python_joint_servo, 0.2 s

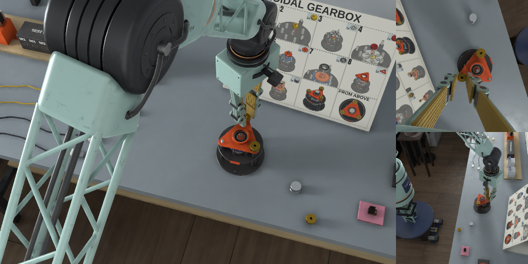R joints 13 44 94 0 43 -72, 843 -184 127, 0 0 -100, -86 51 0, 24. Torso joints 165. Camera 158 -328 1204, 48 19 -86, 29 -96 -6
arm.servo_j([0.221, 0.764, 1.633, -0.004, 0.745, -1.252])
arm.gripper.move(0.024)
torso.move(0.165)

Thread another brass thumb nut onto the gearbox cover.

arm.servo_j([0.222, 0.765, 1.635, 0.000, 0.740, -0.892])
arm.gripper.move(0.012)
